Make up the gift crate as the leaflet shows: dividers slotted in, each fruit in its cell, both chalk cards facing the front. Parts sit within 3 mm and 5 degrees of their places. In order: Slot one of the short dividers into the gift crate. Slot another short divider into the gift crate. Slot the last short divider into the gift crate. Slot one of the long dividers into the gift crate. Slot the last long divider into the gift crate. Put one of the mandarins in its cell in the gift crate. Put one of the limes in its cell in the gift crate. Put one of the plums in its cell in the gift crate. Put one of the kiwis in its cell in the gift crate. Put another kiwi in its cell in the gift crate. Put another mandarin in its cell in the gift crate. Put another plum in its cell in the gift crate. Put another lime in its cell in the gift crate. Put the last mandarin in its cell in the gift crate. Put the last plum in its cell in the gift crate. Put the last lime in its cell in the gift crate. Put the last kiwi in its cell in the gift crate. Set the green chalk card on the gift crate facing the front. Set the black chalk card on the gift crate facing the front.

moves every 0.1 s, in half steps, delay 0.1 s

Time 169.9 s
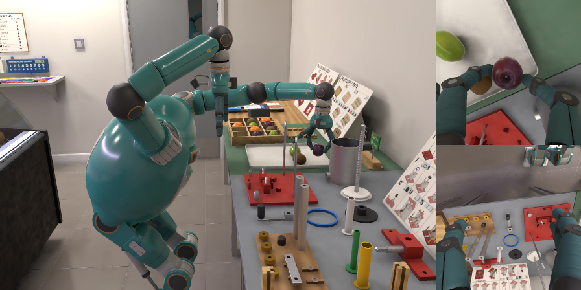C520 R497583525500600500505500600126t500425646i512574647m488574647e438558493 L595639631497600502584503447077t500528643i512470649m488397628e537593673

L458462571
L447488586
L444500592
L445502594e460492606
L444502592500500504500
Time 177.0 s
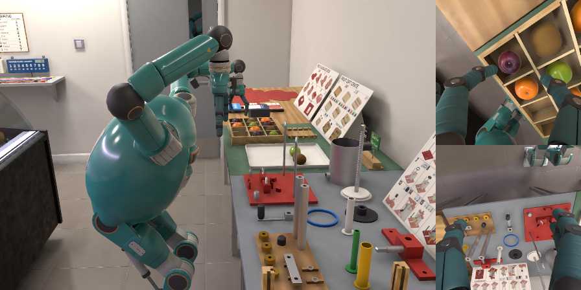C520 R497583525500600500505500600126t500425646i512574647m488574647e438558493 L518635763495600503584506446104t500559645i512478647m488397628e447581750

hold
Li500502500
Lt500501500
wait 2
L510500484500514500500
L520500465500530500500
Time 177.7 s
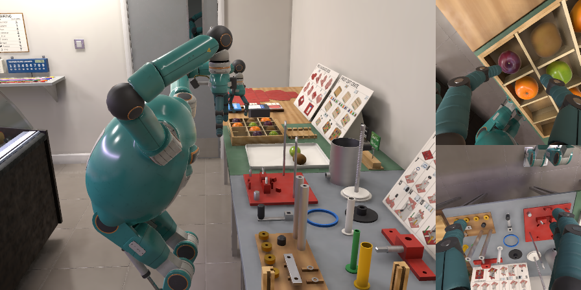C520 R497583525500600500505500600126t500425646i512574647m488574647e438558493 L518635762495600503583506445102t500558645i512482647m488397628e447581750

L531500446500544500500
L537498436501554502500
L540498430501558502500
L540500430500560500500
L541500427500560500500
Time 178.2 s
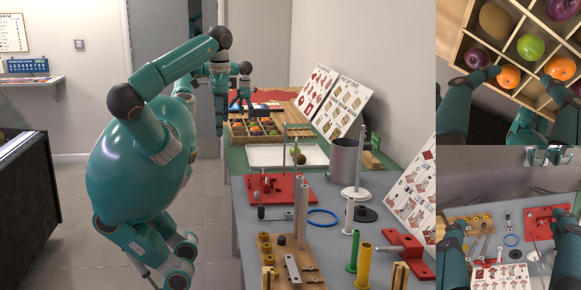C520 R497583525500600500505500600126t500425646i512574647m488574647e438558493 L527635746497600507549507413102t500558645i512482647m488397628e454582750

L541500427500560500500
L541500427498560501500
L542500429498560501500
L542500429500560500500
L540500430499560498500
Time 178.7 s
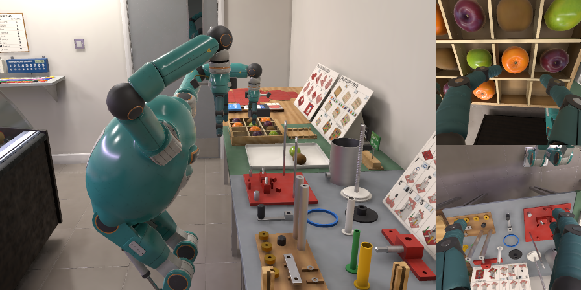C520 R497583525500600500505500600126t500425646i512574647m488574647e438558493 L539634726500600508493508401102t500558645i512482647m488397628e469583750

L539500428499560498500
L541500427500562500500
L542500429500562500500e562504481
L540500430499560498500e560498476
L542500429499560498500
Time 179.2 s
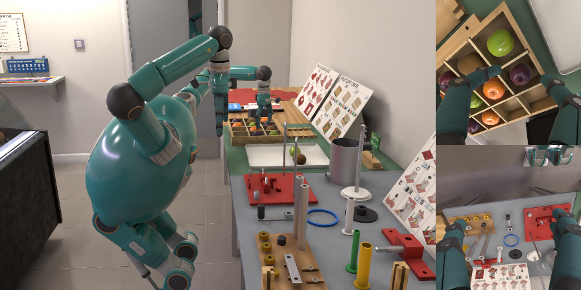C520 R497583525500600500505500600126t500425646i512574647m488574647e438558493 L551634704505600506434508425102t500558645i512482647m488397628e489585744

L542502429500560500500
L540500430500558500500
L542500429499560498500
L542500429499560498500
L540500430499560498500
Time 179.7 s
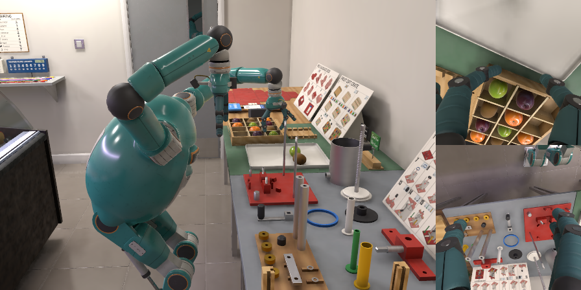C520 R497583525500600500505500600126t500425646i512574647m488574647e438558493 L563635684508600503404508473102t500558645i512482647m488397628e506587734

L542500429499560498500e553504455
L542500429499560498500e550500452
L542500429499560498500
L542500429499560498500
L542508429499558498500
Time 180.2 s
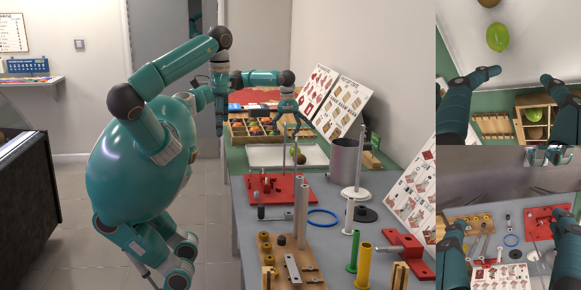C520 R497583525500600500505500600126t500425646i512574647m488574647e438559493 L573634665509600498404509525102t500558645i512482647m488397628e518588723

L541518432499554498500
L531526446499536498500
L518528466499518498500
L508518485
L503506496
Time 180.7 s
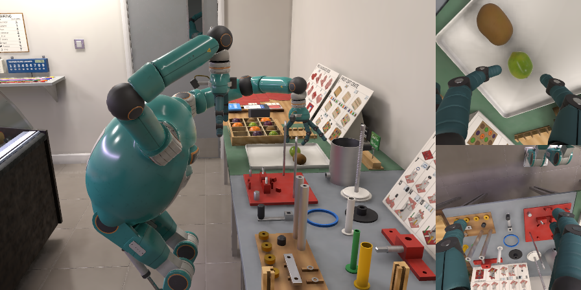C520 R497583525500600500506500600126t500425646i512574647m488574647e438558493 L581640651508600495418510556102t500558645i512482647m488397628e528592710

L500502500500500500500
hold
L500504500
L499520503
L499538503
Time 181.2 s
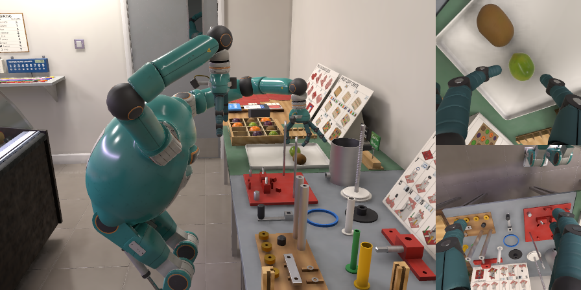C520 R497583525500600500505500600126t500425646i512574647m488574647e438559493 L581641651508600494418510557102t500558645i512482647m488397628e528593710

L499544503
L500536500
L500520500
hold
L500500500
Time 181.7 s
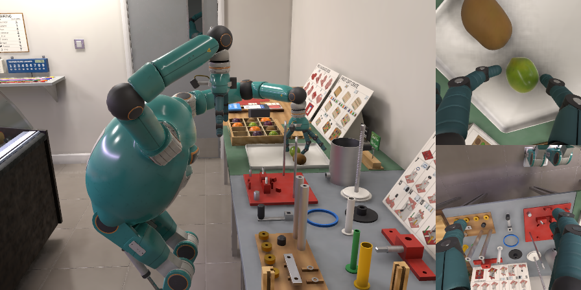C520 R497583525500600500505500600126t500425646i512574647m488574647e438559493 L581650651508600495418510557102t500558645i512482647m488397628e528597711

hold
Lt500493500i500506500
Li500512496
Lt500493500
Lt500496500i500512495
Lt500494500i500511495
Lt500492500i500511495
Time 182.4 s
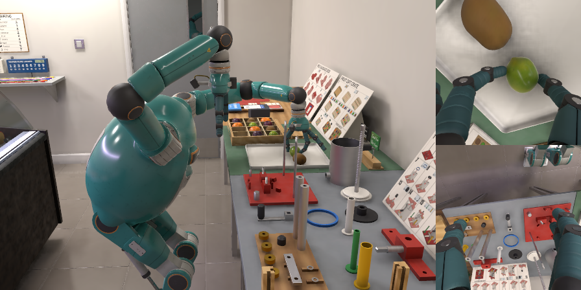C520 R497583525500600500505500600126t500425646i512574647m488574647e438559493 L581650651508600495418510557092t500553645i512490644m488397628e528597711

Lt500491500i500511494
Lt500489500
Lt500488500
Lt500487500
hold
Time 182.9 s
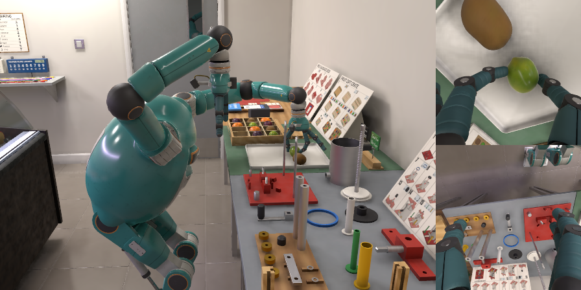C520 R497583525500600500505500600126t500425646i512574647m488574647e438559493 L581650651508600495418510557090t500552645i512492643m488397628e528597711

hold
L500492500
L500480500
L500458500
L499436503500498500500e495464496
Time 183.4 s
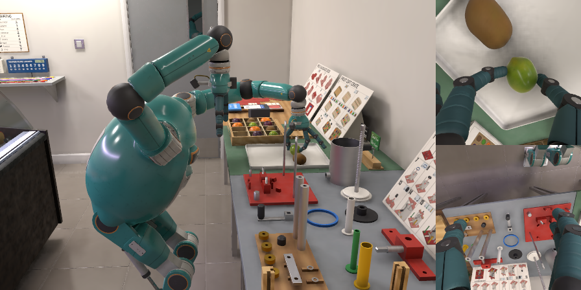C520 R497583525500600500505500600126t500425646i512574647m488574647e438559493 L581647651508600495418510557089t500550645i512491643m488397628e528596711

L488430515500482500500
L475438526500464500500
L466464538500450500500
L459488543500442500500
L457500547501440502500
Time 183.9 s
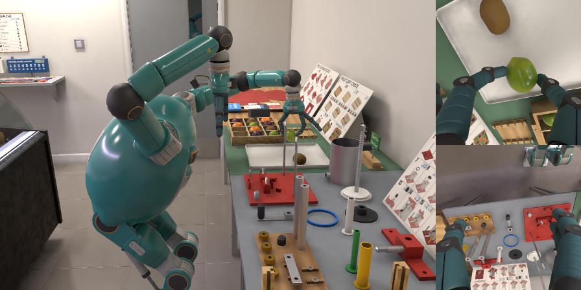C520 R497583525500600500505500600126t500425646i512574647m488574647e438558493 L576632658510599497405511530089t500550645i512491643m488397628e524588715

L457500547501438502500
L459500546501438502500
L459500546501438502500
L457500547500438500500
L457500547500440500500e457486535
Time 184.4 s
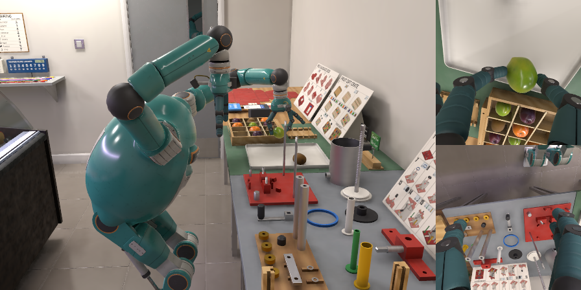C520 R497583525500600500505500600126t500425646i512574647m488574647e438558493 L563633672510599503406510466089t500550645i512491643m488397628e512586729

L459500546501440502500
L458500544501438502500
L459502546501438502500
L459500546500440500500
L459500546500440500500
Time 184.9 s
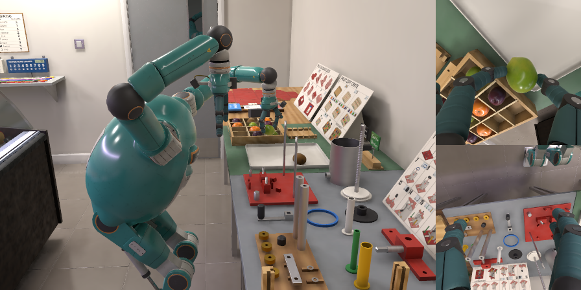C520 R497583525500600500505500600126t500425646i512574647m488574647e438558493 L552633684507599508436510424089t500550645i512491643m488397628e503584736

L459500546501438502500
L459500546501438502500
L459500546500438500500
L459500548500438500500
L459500548501438502500
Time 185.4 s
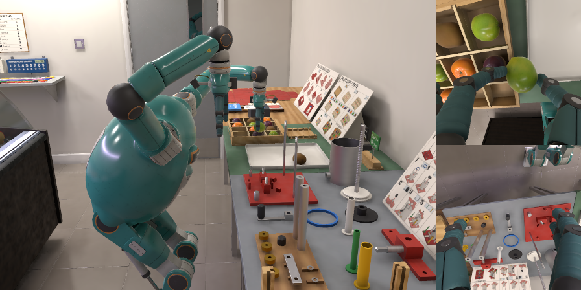C520 R497583525500600500505500600126t500425646i512574647m488574647e438558493 L539633699501600510496510401089t500550645i512491643m488397628e487584745

L459500546501440502500
L457500547500440500500
L459500546500440500500
L459498546501438502500
L459500548501438502500
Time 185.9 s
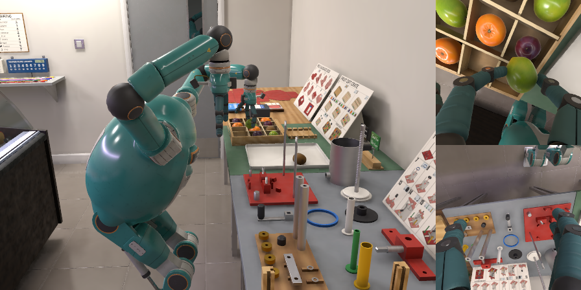C520 R497583525500600500505500600126t500425646i512574647m488574647e438558493 L529633710496600508546509412089t500550645i512491643m488397628e474583749

L459500548501440502500e441504508
L459502546503442501500e440506506
L461506543502446499500e441504503
L468516534500460500500
L479524524500476500500
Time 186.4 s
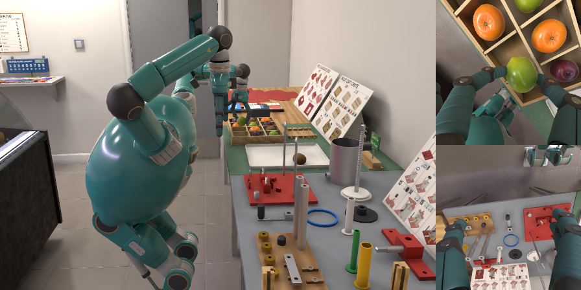C520 R497583525500600500505500600126t500425646i512574647m488574647e438558493 L517635724492600505587510451089t500550645i512491643m488397628e454584751

L489518513
L496506505500498500500
hold
hold
L503518501500504500500
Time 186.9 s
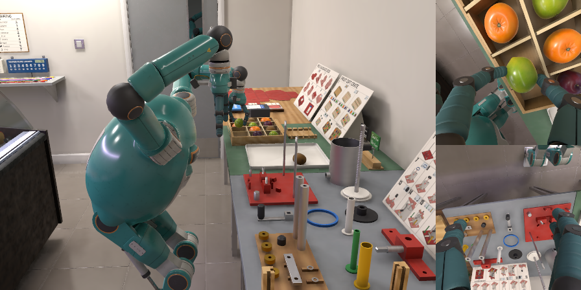C520 R497583525500600500505500600126t500425646i512574647m488574647e438558493 L516637725491600505589510455089t500550645i512491643m488397628e452584751

L504536503500508500500
L503542501500508500500
L500540500
L500532500
L500522500
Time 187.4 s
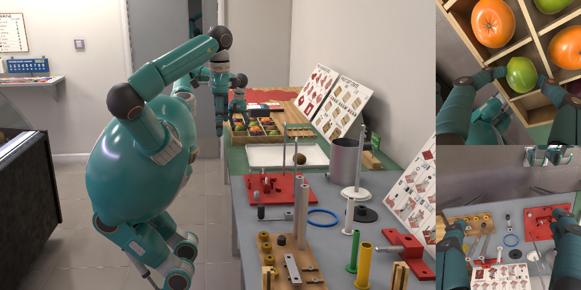C520 R497583525500600500505500600126t500425646i512574647m488574647e438558493 L516647726491599505587510451089t500550645i512491643m488397628e452583751

L500510500
hold
L500500500t500504500
hold
Lt500508500i500494499
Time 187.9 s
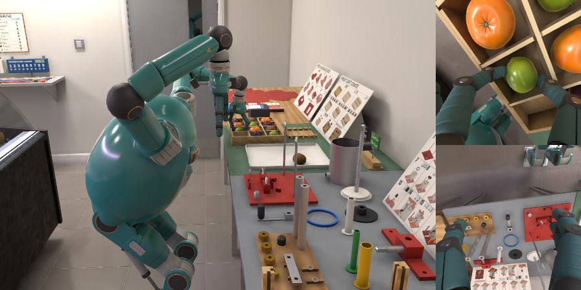C520 R497583525500600500505500600126t500425646i512574647m488574647e438558493 L516649726491599505587510451091t500553645i512493642m488397628e452583751

Lt500506500i500495499
hold
Li500493500
Lt500506499i500491502
Li500489503
Lt500506498i500489504
hold
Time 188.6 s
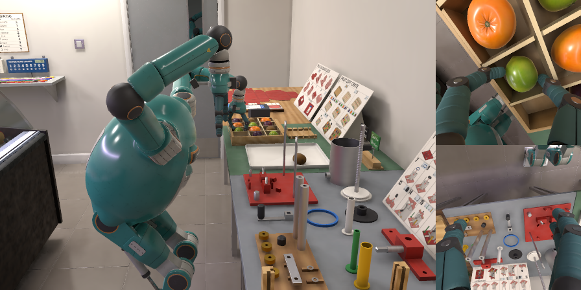C520 R497583525500600500505500600126t500425646i512574647m488574647e438558493 L516649726492600505586510451095t500554646i512487641m488397628e452583751

Lt500507497
hold
Li500491503
Lt500509499i500492503
hold
Lt500507500i500493503
Lt500505501
L503496501t500504501
L499486503t500504501i500492503
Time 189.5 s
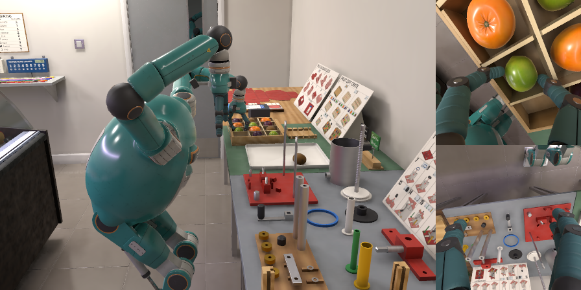C520 R497583525500600500505500600126t500425646i512574647m488574647e438558493 L516648726491599505586510450095t500553645i512486642m488397628e452583751

L497472504i500492503
L498450501t500502500i500498501e496504500
L500436500t500498499i500503499e501508502
L500450500i500506500
L500474500i500505501
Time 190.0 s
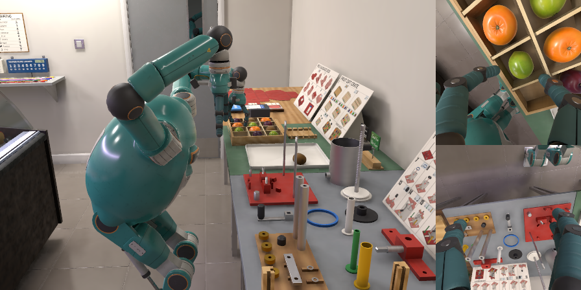C520 R497583525500600500506500600126t500425646i512574647m488574647e438558493 L515637726492600505587510451100t500556646i512481645m488397628e451584751

L500490500i500504501
Li500502501
Li500501501
Lt500501500
L503500496t500500501i500482501m500528517
L512500480501496502500t500491500i500479500m500541518
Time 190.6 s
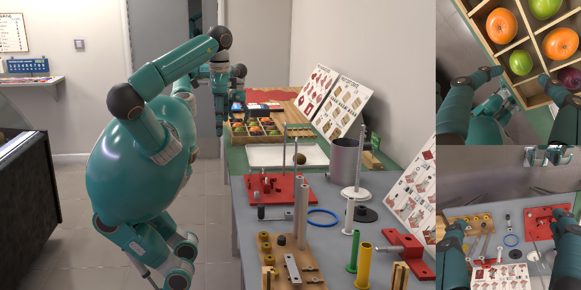C520 R497583525500600500505500600126t500425646i512574647m488574647e438558493 L516634726491600505587510451096t500555645i512483647m488400631e452584751

L527500461501490502500m500538516
L541500440501484502500t500492500m500524506
L553500423501482502500t500496500m500516502
L558500416502480504500t500497500m500513500
L560502415502478504500t500496500m500512500
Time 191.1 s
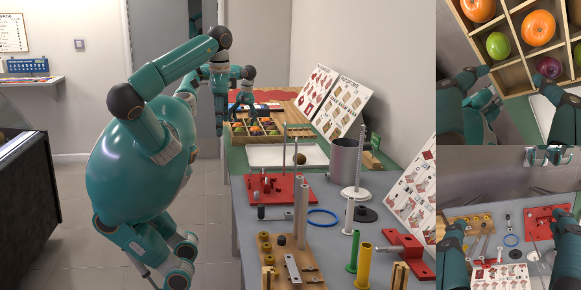C520 R497583525500600500505500600126t500425646i512574647m488574647e438558493 L527634708488599505593513464074t500545645i512464646m488444647e474583749

L560502415501480502500t500494500m500512500
L559500413501480502500t500493500m500512500
L559498413501478502500t500496500m500512500e599498451
L559500413501478502500i500502500m500501500
L559500413501480502500t500493499i500506499m500504500
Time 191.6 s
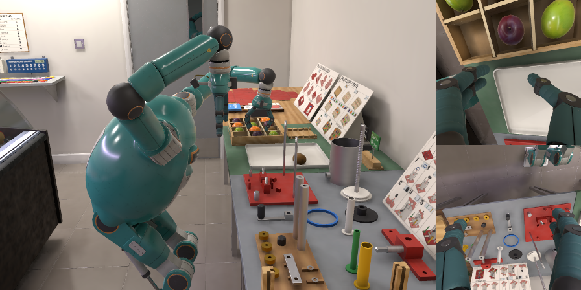C520 R497583525500600500505500600126t500425646i512574647m488574647e438558493 L542634687485599503597515482060t500539645i512464646m488459646e497585740

L560502415499480503500t500499500i500501500m500501500
L560500415499480503500t500493499i500504499m500507499
L559500413501480502500t500502501i500497501m500504500
L559500413500480500500
L560500415498478501500e554496418
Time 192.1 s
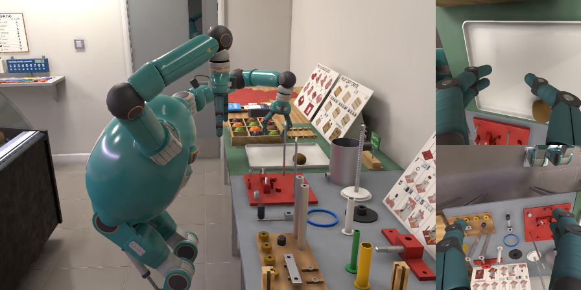C520 R497583525500600500505500600126t500425646i512574647m488574647e438558493 L558634663481598501598519501052t500535645i512467646m488463646e519586721

L560500415499478503500i500498500
L560502415501480502500
L556510417500482500500
L551516424498484501500
L538524447500490500500
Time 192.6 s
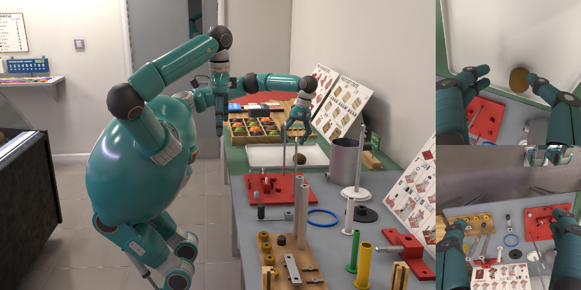C520 R497583525500600500506500600126t500425646i512574647m488574647e438558493 L574636639479598496596521520056t500537646i512464647m488464646e533587696

L524528468499496498500
L511520486499498498500
hold
hold
hold
L501520502
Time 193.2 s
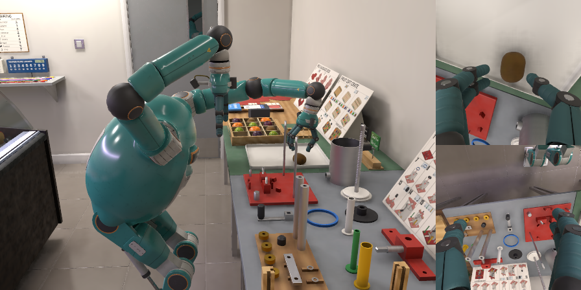C520 R497583525500600500505500600126t500425646i512574647m488574647e438558493 L578640633479598495595522523056t500537646i512464647m488464646e536590686

L503542501500502500500
L501546502
L500536500
L500522500
hold
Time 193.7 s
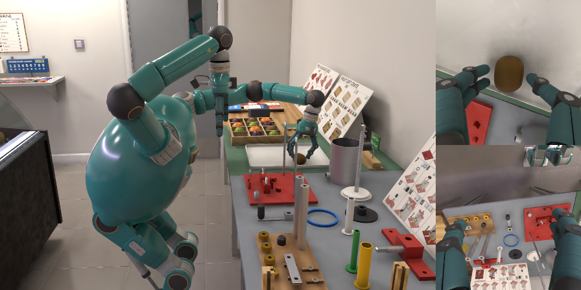C520 R497583525500600500505500600126t500425646i512574647m488574647e438558493 L578649633479598496595522523056t500537646i512464647m488464646e536595686

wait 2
Lt500495500i500505500m500505500
hold
Lt500495500i500505500m500505500
Lt500494500i500505500m500505500
Lt500494500i500505500m500505500
